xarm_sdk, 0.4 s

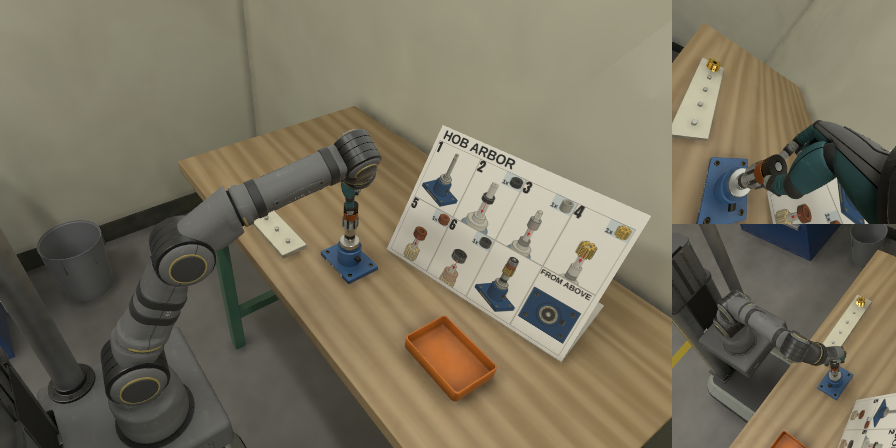R 536 18 165, 1 0 -100, 64 76 1, 15, tips 13 20 105, 13 57 105, 6 38 53. Base. Camera 60 -607 781, 44 62 -65, 82 -57 1
arm.set_servo_cartesian([536.3, 17.6, 164.6, 179.7, 0.7, 139.9])
arm.set_gripper_position(157)
arm.move_thumb(13.5, 19.9, 104.9)
arm.move_index(12.6, 57.0, 105.1)
arm.move_middle(5.6, 37.5, 52.8)
base.move(0.0, 0.0, 0.0)

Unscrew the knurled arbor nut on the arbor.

arm.set_servo_cartesian([535.9, 18.2, 164.1, 179.6, 0.7, 139.9])
arm.set_gripper_position(216)
arm.move_thumb(13.3, 16.0, 105.1)
arm.move_index(12.4, 61.7, 105.3)
arm.move_middle(5.6, 37.6, 52.7)
